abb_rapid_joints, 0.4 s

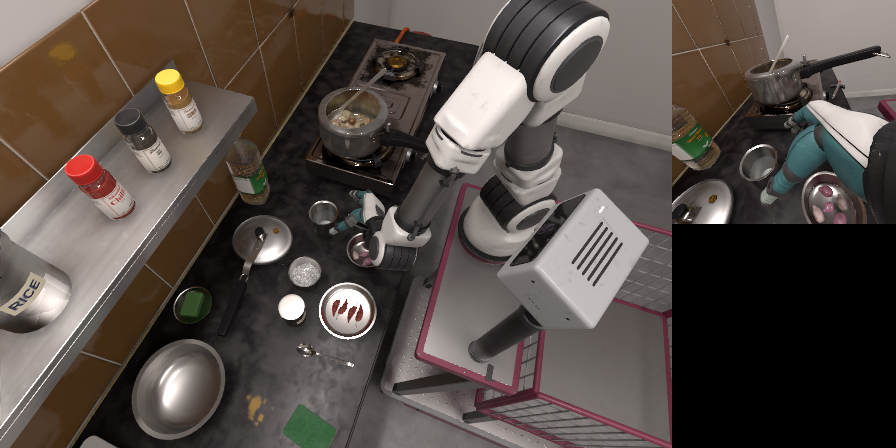R joints -41 16 9 143 113 -65 37, 629 26 143, 70 -6 -71, -9 -100 0, 96, tips 15 -12 123, 21 106 124, 4 106 125, -13 107 122. Camera 455 463 869, 21 -47 -86, -93 -37 -3
MoveAbsJ [-41.4,16.4,9.5,142.6,113.3,-64.7,36.5], vmax, fine, tool0;
g_MoveTo 96.0;
Set_thumb [15.0,-12.1,123.1];
Set_index [21.1,105.8,124.2];
Set_middle [4.0,106.3,125.3];
Set_ring [-12.5,106.8,121.6];

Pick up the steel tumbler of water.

MoveAbsJ [-39.8,21.4,7.6,141.1,108.4,-62.5,39.6], vmax, fine, tool0;
g_MoveTo 93.7;
Set_thumb [15.0,-8.1,124.1];
Set_index [21.1,99.1,125.4];
Set_middle [4.0,101.3,125.3];
Set_ring [-12.5,101.8,121.6];
